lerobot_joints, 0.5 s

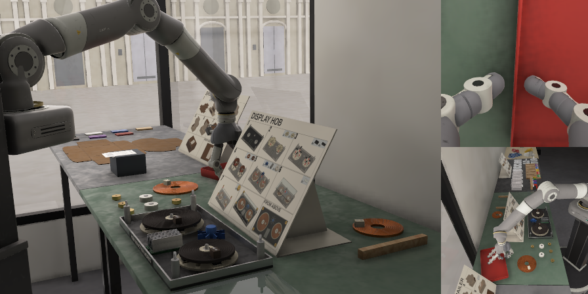R joints 13 68 -6 64 -7 57 -12, 723 -193 884, -1 0 -100, 92 -40 0, 22, tips 0 -24 176, 30 125 157, 0 21 178, -30 123 158. Torso joints 896. Base. Camera -724 -929 1292, 87 46 -19, 46 -89 -4
{"j1.pos": 12.7, "j2.pos": 67.6, "j3.pos": -6.4, "j4.pos": 64.4, "j5.pos": -7.4, "j6.pos": 56.8, "j7.pos": -11.7, "grip.pos": 14, "thumb_x.pos": 0.0, "thumb_y.pos": -23.5, "thumb_z.pos": 175.6, "index_x.pos": 30.3, "index_y.pos": 124.7, "index_z.pos": 156.9, "middle_x.pos": 0.0, "middle_y.pos": 21.3, "middle_z.pos": 177.9, "ring_x.pos": -30.3, "ring_y.pos": 123.3, "ring_z.pos": 158.3, "t1.pos": 895.8, "forward.pos": 0.0, "left.pos": 0.0, "turn_left.pos": 0.0}

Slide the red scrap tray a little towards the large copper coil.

{"j1.pos": 12.7, "j2.pos": 67.8, "j3.pos": -6.3, "j4.pos": 64.5, "j5.pos": -7.2, "j6.pos": 56.2, "j7.pos": -11.5, "grip.pos": 10, "thumb_x.pos": 0.0, "thumb_y.pos": -20.0, "thumb_z.pos": 175.6, "index_x.pos": 30.3, "index_y.pos": 124.8, "index_z.pos": 156.7, "middle_x.pos": 0.0, "middle_y.pos": 17.3, "middle_z.pos": 177.9, "ring_x.pos": -30.3, "ring_y.pos": 124.9, "ring_z.pos": 156.6, "t1.pos": 895.8, "forward.pos": 0.0, "left.pos": 0.0, "turn_left.pos": 0.0}
